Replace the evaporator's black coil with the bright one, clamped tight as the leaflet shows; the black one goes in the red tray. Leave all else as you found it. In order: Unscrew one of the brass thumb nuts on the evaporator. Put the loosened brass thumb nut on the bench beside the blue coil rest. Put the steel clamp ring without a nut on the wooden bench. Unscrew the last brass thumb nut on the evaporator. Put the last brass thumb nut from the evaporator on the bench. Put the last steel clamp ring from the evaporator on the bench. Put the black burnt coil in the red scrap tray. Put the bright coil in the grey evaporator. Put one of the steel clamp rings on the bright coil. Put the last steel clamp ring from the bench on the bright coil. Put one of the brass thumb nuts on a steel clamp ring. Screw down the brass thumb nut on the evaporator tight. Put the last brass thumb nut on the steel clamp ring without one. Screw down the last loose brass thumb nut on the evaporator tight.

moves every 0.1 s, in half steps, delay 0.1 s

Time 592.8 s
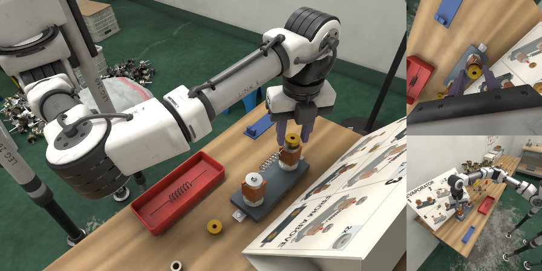C545 R535609351500600500599500517039e455567312

R500500500499388498500
R500500500499388498500e502510499
R500500500499388498500
R500500500499388498500e503502501
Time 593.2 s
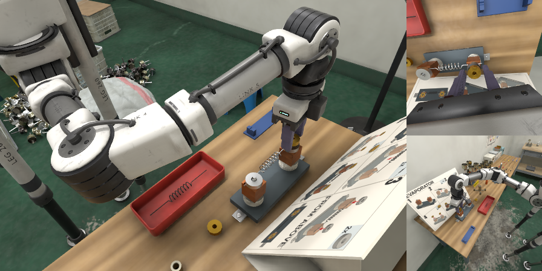C545 R535609351500600500557499582039e455569312

R500502500498388501500
R499500498497394499479
R500500500500432500500
hold
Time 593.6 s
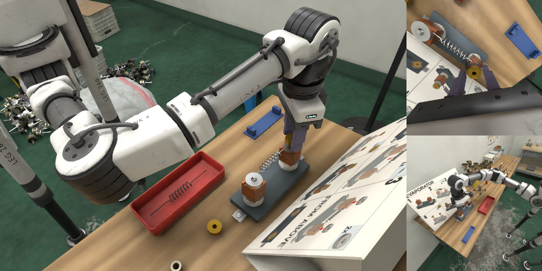C545 R535610351500600500484500599039e456571313

hold
hold
hold
hold
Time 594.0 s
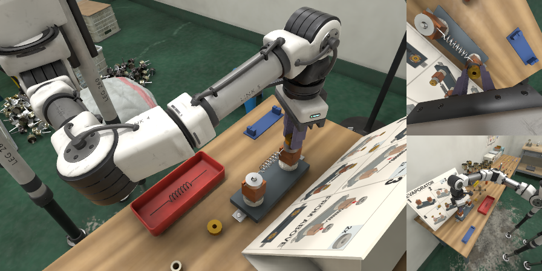C545 R535609351500600500480500598027e456572313

hold
R500500500500544500500e497492499
R500500500500590500500
R500500500500610500500e496486499
R500500500501612502500
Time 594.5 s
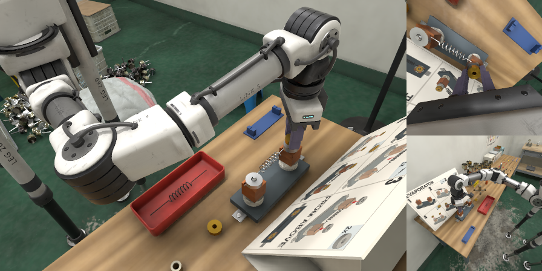C545 R535609351500600500511500599027e456571312

R500500500501612502500e496488499
R500500500501612502500
R500500500503612501500e497492499
R500500500503614501500
